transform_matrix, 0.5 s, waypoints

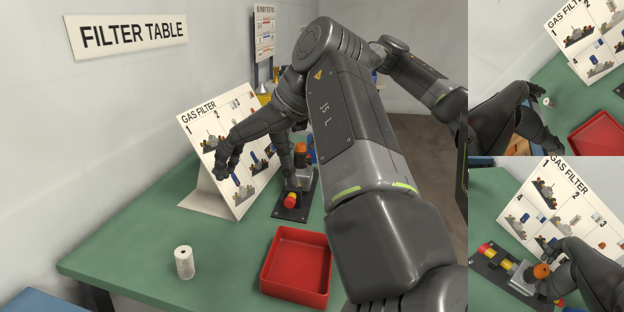R 466 -117 146, 0 1 -100, 100 9 0, 38, tips 14 20 124, 24 73 125, 6 74 125, -10 41 61, -22 40 55. L 478 208 220, 0 0 -100, -100 9 0, 96, tips 15 12 123, 21 -106 124, 4 -106 125, -13 -107 122, -28 -104 102. Base. Camera 337 622 459, 37 -83 -42, -92 -38 -5
right matrix: -0.093 0.996 -0.003 0.466 0.996 0.093 0.007 -0.117 0.007 -0.002 -1.000 0.146; gripper: 0.038; thumb: 0.014 0.020 0.124; index: 0.024 0.073 0.125; middle: 0.006 0.074 0.125; ring: -0.010 0.041 0.061; little: -0.022 0.040 0.055
left matrix: -0.085 -0.996 -0.001 0.478 -0.996 0.085 0.004 0.208 -0.004 0.001 -1.000 0.220; gripper: 0.096; thumb: 0.015 0.012 0.123; index: 0.021 -0.106 0.124; middle: 0.004 -0.106 0.125; ring: -0.013 -0.107 0.122; little: -0.028 -0.104 0.102
base: 0.000 0.000 0.000

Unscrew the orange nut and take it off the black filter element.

right matrix: 0.853 0.521 -0.004 0.467 0.521 -0.854 0.001 -0.116 -0.003 -0.002 -1.000 0.146; gripper: 0.039; thumb: 0.015 0.019 0.124; ring: -0.010 0.040 0.066; little: -0.021 0.040 0.059
left matrix: -0.085 -0.996 -0.001 0.479 -0.996 0.085 0.003 0.209 -0.003 0.001 -1.000 0.219
